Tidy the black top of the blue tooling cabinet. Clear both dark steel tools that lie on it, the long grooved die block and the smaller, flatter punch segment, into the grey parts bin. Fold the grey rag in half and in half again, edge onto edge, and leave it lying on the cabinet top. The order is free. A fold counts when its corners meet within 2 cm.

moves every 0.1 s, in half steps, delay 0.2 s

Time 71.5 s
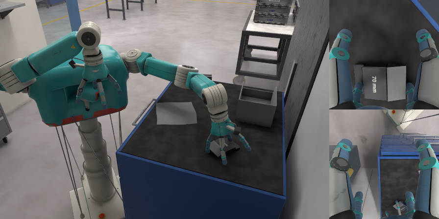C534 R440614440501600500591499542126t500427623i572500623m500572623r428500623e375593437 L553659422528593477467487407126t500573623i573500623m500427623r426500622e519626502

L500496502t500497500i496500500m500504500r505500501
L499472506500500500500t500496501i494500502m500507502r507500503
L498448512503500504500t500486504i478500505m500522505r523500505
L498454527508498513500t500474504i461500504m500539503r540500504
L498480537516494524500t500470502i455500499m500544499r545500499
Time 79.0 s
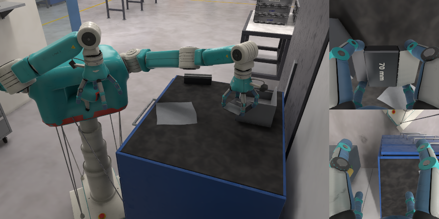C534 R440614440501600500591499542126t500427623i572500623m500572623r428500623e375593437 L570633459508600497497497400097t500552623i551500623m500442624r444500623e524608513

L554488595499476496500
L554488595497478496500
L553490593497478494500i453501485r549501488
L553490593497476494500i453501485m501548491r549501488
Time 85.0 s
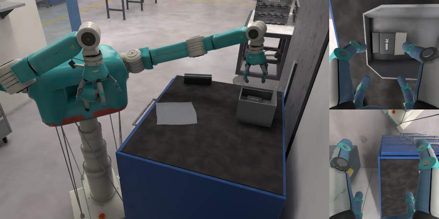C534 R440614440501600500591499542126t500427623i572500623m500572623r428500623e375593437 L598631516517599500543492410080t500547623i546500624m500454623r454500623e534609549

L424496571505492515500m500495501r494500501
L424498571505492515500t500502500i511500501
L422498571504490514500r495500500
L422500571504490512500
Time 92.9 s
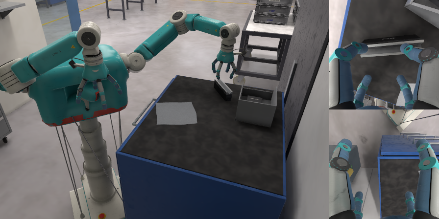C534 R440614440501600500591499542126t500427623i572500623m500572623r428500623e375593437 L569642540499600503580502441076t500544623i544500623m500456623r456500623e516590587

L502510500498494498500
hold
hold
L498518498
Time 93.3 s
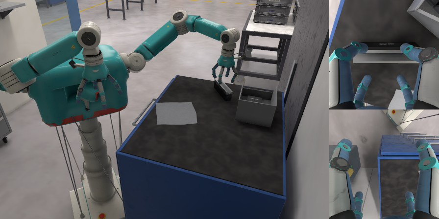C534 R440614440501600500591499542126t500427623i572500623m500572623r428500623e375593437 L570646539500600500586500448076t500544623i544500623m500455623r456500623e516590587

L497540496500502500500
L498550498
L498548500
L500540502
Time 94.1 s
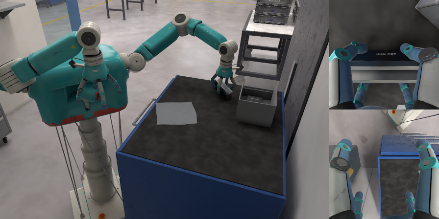C534 R440614440501600500591499542126t500427623i572500623m500572623r428500623e375593437 L570661538500600500585500448076t500544623i544500623m500455623r456500623e518592587

hold
Lt500496500i496500500m500504500r504500500
Lt500495500i495500500m500505500r505500500
Lt500495500i495500500m500505500r505500500
Lt500495500i495500500m500505500r505500500
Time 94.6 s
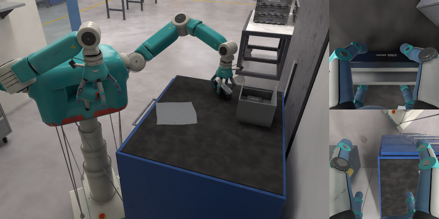C534 R440614440501600500591499542126t500427623i572500623m500572623r428500623e375593437 L570661539500600500585500448073t500543623i543500623m500457623r457500623e518592587

Lt500495500i495500500m500505500r505500500
Lt500495500i495500500m500505500r505500500
Lt500495500i495500500m500505500r505500500
Lt500495500i495500500m500506500r505500500
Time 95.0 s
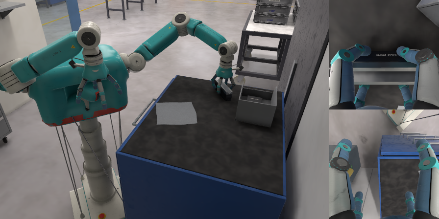C534 R440614440501600500591499542126t500427623i572500623m500572623r428500623e375593437 L570661539500600500585500448061t500536623i537500623m500462623r463500623e518592587

Lt500495500i495500500m500506500r505500500
Lt500500499i495500500m500506500r505500500
Lt500501500i495500500m500506500r505500500
Li499500500m500506500r505500500
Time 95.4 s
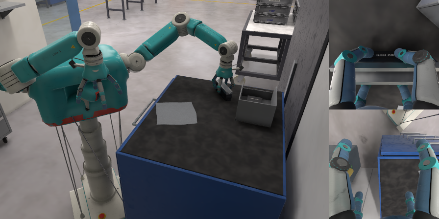C534 R440614440501600500591499542126t500427623i572500623m500572623r428500623e375593437 L570661539500600500585500448050t500532623i532500623m500469623r468500623e518592587

Lm500500499r505500500
Lt500499500i497500499m500503499r501500500
Lt500487496i479500493m500519493r516500494
Lt500476490i465500482m500534482r531500483
Lt500470485i458500473m500541473r539500474
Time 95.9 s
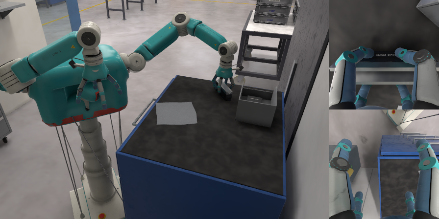C534 R440614440501600500591499542126t500427623i572500623m500572623r428500623e375593437 L570661538500600500585500448049t500533623i531500624m500471623r472500623e518592587

hold
hold
L501464496t500473486
L505432491500504498500
L517398477501510494500
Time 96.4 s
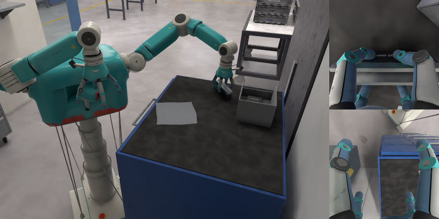C534 R440614440501600500591499542126t500427623i572500623m500572623r428500623e375593437 L570661539499600500585501448042t500529622i529500623m500474623r474500622e518592587

L521370464503514491500
L525370455504516489500
L526386457502516489500
L519422467503512493500e547570442
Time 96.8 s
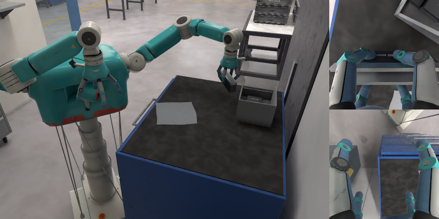C534 R440614440501600500591499542126t500427623i572500623m500572623r428500623e375593437 L574642533503600503581499441042t500529622i529500623m500474623r474500622e521595584

L510450476501508496500e526526449
L507460479501508494500e510496464
L507462481501510494500e503482469
L509464478501510496500e503480467
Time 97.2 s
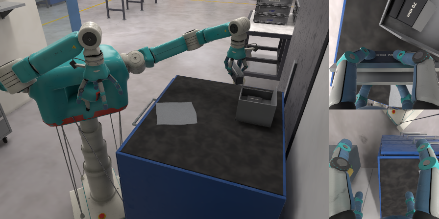C534 R440614440501600500591499542126t500427623i572500623m500572623r428500623e375593437 L579630526507600505575498434042t500529622i529500623m500474623r474500622e531608573

L508466476501510496500e503492469
L523474454505518491500e507498442
L540482431510528486500e511500407
L547486413514532486500
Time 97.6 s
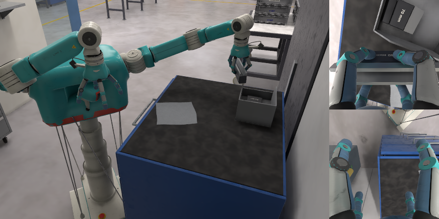C534 R440614440501600500591499542126t500427623i572500623m500572623r428500623e375593437 L582626521511599507570497428042t500529622i529500623m500474623r474500622e532605567

L547486413514532488500
L540484423512530488500
L533482438511526490500
L518480463507516493500
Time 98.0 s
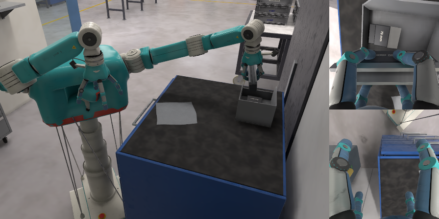C534 R440614440501600500591499542126t500427623i572500623m500572623r428500623e375593437 L594626504521597513552500414042t500529622i529500623m500474623r474500622e533605544

L502482486
hold
hold
hold
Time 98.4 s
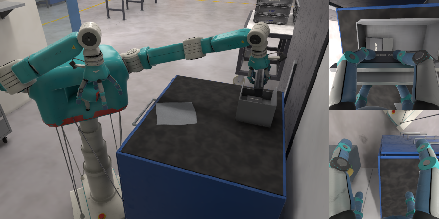C534 R440614440501600500591499542126t500427623i572500623m500572623r428500623e375593437 L598626497526595515544503410042t500529622i529500623m500474623r474500622e528602527

hold
L490482500
L486482502
L488482502
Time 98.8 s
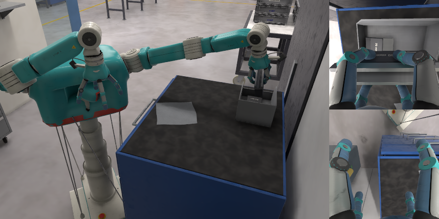C534 R440614440501600500591499542126t500427623i572500623m500572623r428500623e375593437 L598626497526595515544502410042t500529622i529500623m500474623r474500622e528602527

hold
hold
hold
L493514505501502504500
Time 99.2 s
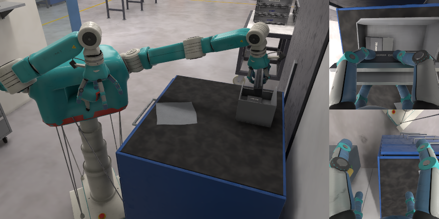C534 R440614440501600500591499542126t500427623i572500623m500572623r428500623e375593437 L598626497526595515544502410042t500529622i529500623m500474623r474500622e529602528

L493544507503502508500
L495564505504500510500
L496566503504500510500
L494558501504500510500
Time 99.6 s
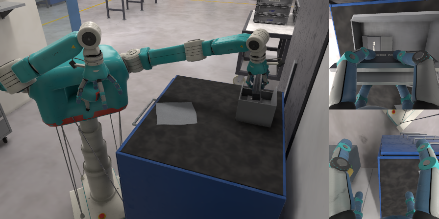C534 R440614440501600500591499542126t500427623i572500623m500572623r428500623e375593437 L597634498523596517543505410042t500529622i529500623m500474623r474500622e530606530

L494548503504500510500
L494534503
L494522503501500504500
L494502501
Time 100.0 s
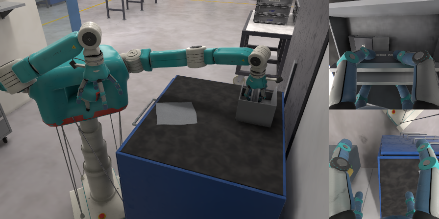C534 R440614440501600500591499542126t500427623i572500623m500572623r428500623e375593437 L598650498515597520542511410042t500529622i529500623m500474623r474500622e532613530

L492488501
hold
hold
hold
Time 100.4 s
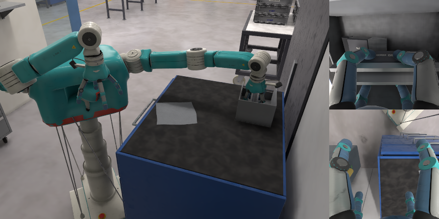C534 R440614440501600500591499542126t500427623i572500623m500572623r428500623e375593437 L597653497514597520542512410042t500529622i529500623m500474623r474500622e533616529

hold
L494484503
L495484505
hold
hold
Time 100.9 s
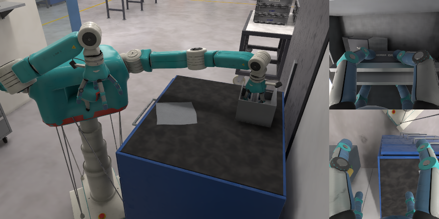C534 R440614440501600500591499542126t500427623i572500623m500572623r428500623e375593437 L598653498514597520542512410042t500529622i529500623m500474623r474500622e533616530

L494482501500500500500
hold
L494486501
L494492501
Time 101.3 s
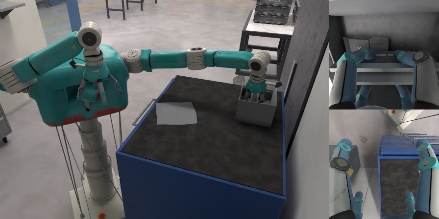C534 R440614440501600500591499542126t500427623i572500623m500572623r428500623e375593437 L598653498514597520542512410042t500529622i529500623m500474623r474500622e533616530

L494494501
L494494501
L494494501500498500500
L494496501
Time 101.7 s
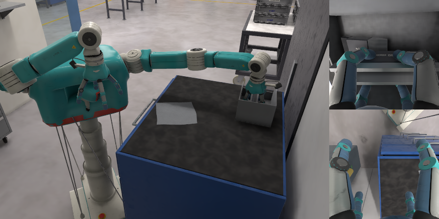C534 R440614440501600500591499542126t500427623i572500623m500572623r428500623e375593437 L598655498514597520542513410042t500529622i529500623m500474623r474500622e533616530

L494496501
L496484501
hold
hold
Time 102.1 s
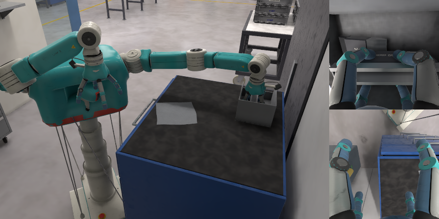C534 R440614440501600500591499542126t500427623i572500623m500572623r428500623e375593437 L597656498513597520543513410042t500529622i529500623m500474623r474500622e533617530

hold
L494484503
hold
L494494503t500483493i473500488m500526487r525500488
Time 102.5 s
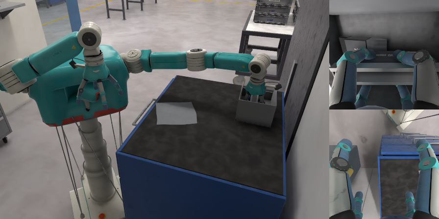C534 R440614440501600500591499542126t500427623i572500623m500572623r428500623e375593437 L598656498513597520543513410042t500529622i529500623m500474623r474500622e533617529

Lt500497499i495500499m500505499r505500499
Lt500501500i501500500m500499500r499500500
Lt500502500i502500500m500498500r498500500
Lt500502500i502500500m500497500r497500500
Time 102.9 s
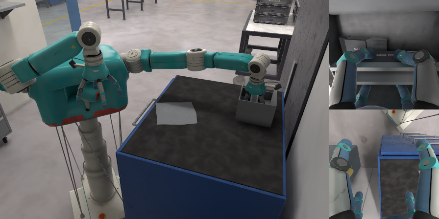C534 R440614440501600500591499542126t500427623i572500623m500572623r428500623e375593437 L597656498514597520543512410045t500531622i530500624m500473623r473500623e533617530

Lt500505500i505500500m500492500r492500500
Lt500510500i509500499m500487500r487500500
Lt500511500i510500499m500489500r489500500
Lt500506500i506500499m500494500
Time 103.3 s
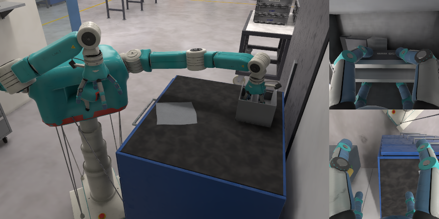C534 R440614440501600500591499542126t500427623i572500623m500572623r428500623e375593437 L597655498514597520543512410055t500536623i535500624m500468623r468500623e533617530

Lt500499500i502500500
Li499500500r499500500
hold
hold
hold
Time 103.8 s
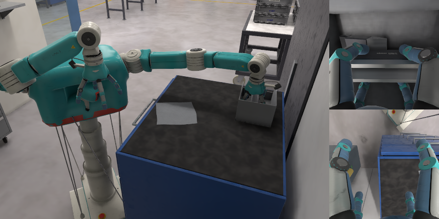C534 R440614440501600500591499542126t500427623i572500623m500572623r428500623e375593437 L597655498514597520543513410068t500541623i541500623m500460623r459500623e533617530

hold
hold
L502498502
L502500500
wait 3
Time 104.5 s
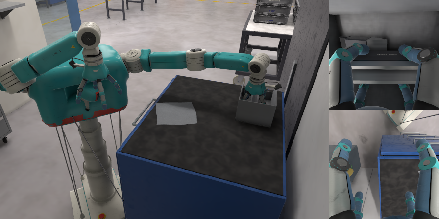C534 R440614440501600500591499542126t500427623i572500623m500572623r428500623e375593437 L597656498514597520543513410068t500541623i541500623m500460623r459500623e533617529

L500466502497500496500
L498432502497500492500
L492406503496500488500
L484398503496502486500
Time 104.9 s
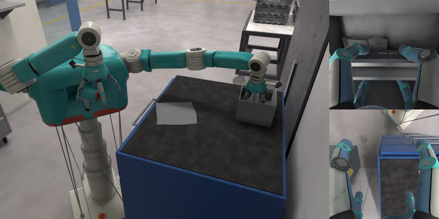C534 R440614440501600500591499542126t500427623i572500623m500572623r428500623e375593437 L598651497515597519543511410068t500541623i541500623m500460623r459500623e532616529

L460412502495506495500
L429432501495508505500
L407460503498512512500e506486564
L395484503499514516500e504480564
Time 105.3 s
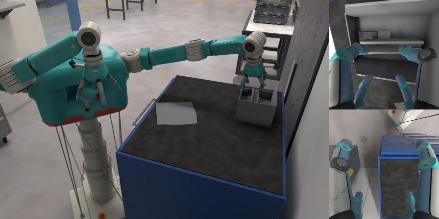C534 R440614440501600500591499542126t500427623i572500623m500572623r428500623e375593437 L592633497521596515541506409068t500541623i541500623m500460623r459500623e532608535

L391498501499514518500e498478563
L389500502499512518500e494478554
L389500502496512515500e494482550
L389500502494512511500
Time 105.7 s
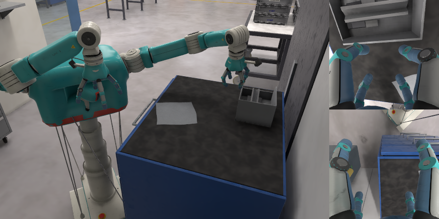C534 R440614440501600500591499542126t500427623i572500623m500572623r428500623e375593437 L569629497513598513531508405068t500541623i541500623m500460623r459500623e533604549

L389502502493512509500
L391510499493514509500
L394520499493514509500
L397532500493512507500
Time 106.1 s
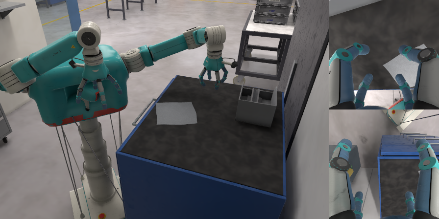C534 R440614440501600500591499542126t500427623i572500623m500572623r428500623e375593437 L546630497507599508521507402068t500541623i541500623m500460623r459500623e532601559

L401546500493510507500
L409556500495510507500
L421554501495510507500
L431548501495508505500
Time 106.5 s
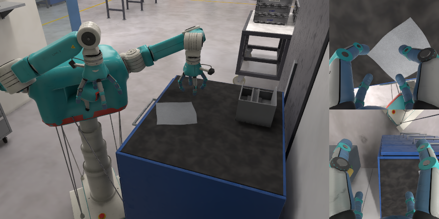C534 R440614440501600500591499542126t500427623i572500623m500572623r428500623e375593437 L524638497504600503512503401068t500541623i541500623m500460623r459500623e531602565

L443538501497506505500
L458530501496506503500
L476516500
hold
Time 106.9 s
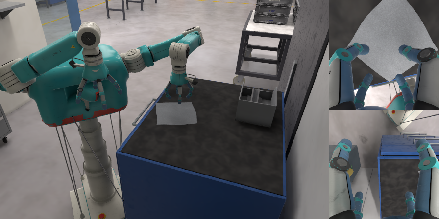C534 R440614440501600500591499542126t500427623i572500623m500572623r428500623e375593437 L510649497501600501506501400068t500541623i541500623m500460623r459500623e531603565

hold
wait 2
Lt500507500i510500500m500492500r509500500
Li513500501r507500503
Li517500499r511500500
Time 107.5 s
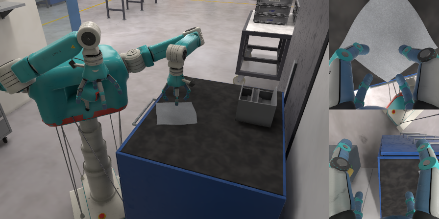C534 R440614440501600500591499542126t500427623i572500623m500572623r428500623e375593437 L508650497501600500505500400068t500541623i541500623m500460623r460500623e532603565

Li517500498r516500496
Li517500496r516500495
Li517500495r516500494
Li517500494r515500493
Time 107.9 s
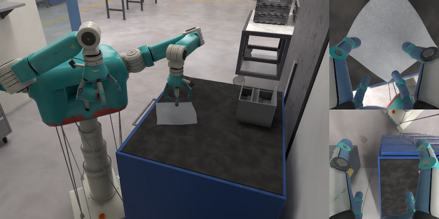C534 R440614440501600500591499542126t500427623i572500623m500572623r428500623e375593437 L508650497501600500505500400082t500548623i560500623m500452623r474500622e532603565

Li515500494r514500492
Li511500495r514500491
Li509500497r513500491
Li506500498r512500490
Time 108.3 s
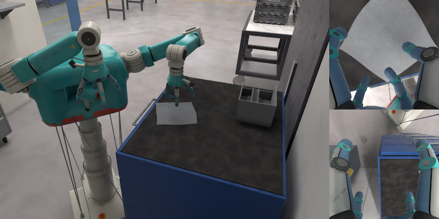C534 R440614440501600500591499542126t500427623i572500623m500572623r428500623e375593437 L508650497501600500505500400082t500548623i579500616m500452623r491500614e532603565

Li506500498r511500489
L500502500i506500497r510500489
L500520498i506500497r509500488
L499540494500500502500i506500497r508500488
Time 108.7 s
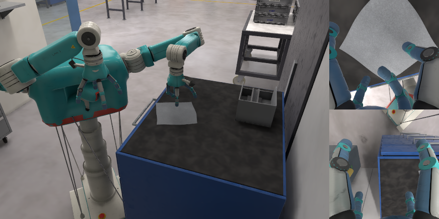C534 R440614440501600500591499542126t500427623i572500623m500572623r428500623e375593437 L508650497501600500505500400082t500548623i587500613m500452623r505500602e532603565

L498548490500498502500i506500496r507500487
L499548492i506500496r506500488
L499540494r504500490
L497530496i502500498r502500493
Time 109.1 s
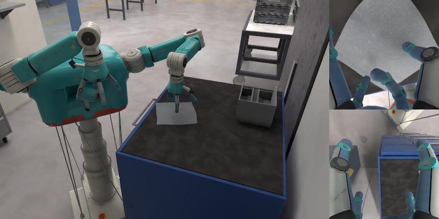C534 R440614440501600500591499542126t500427623i572500623m500572623r428500623e375593437 L508659495500600500506500400082t500548623i595500609m500452623r515500588e532605563

L498516498
Li501500499
Li504500496
hold
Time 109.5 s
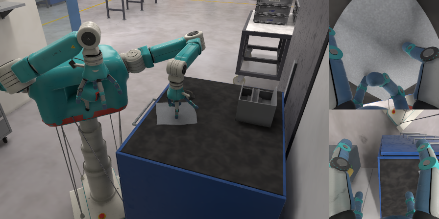C534 R440614440501600500591499542126t500427623i572500623m500572623r428500623e375593437 L508665494500600500506500400082t500548623i596500608m500452623r518500580e533607562

Li502500498
L500498500
L500500500
L500502502
L498502502
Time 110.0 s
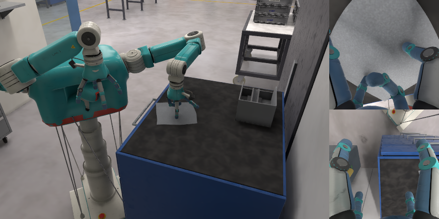C534 R440614440501600500591499542126t500427623i572500623m500572623r428500623e375593437 L508665494500600500506500400082t500548623i600500605m500452623r518500580e533607562

L498502502
L498504502
hold
hold
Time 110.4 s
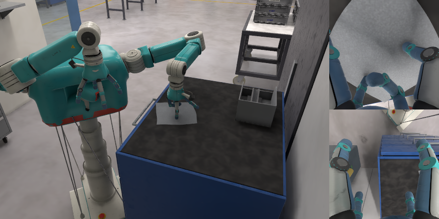C534 R440614440501600500591499542126t500427623i572500623m500572623r428500623e375593437 L508665494500600500506500400083t500548623i600500605m500452623r518500580e533608562

L494502487500502500500
L484502462500508500500
L474502441500514500500
L469502432500518500500
L469502430498518500500
L469502430498518500500
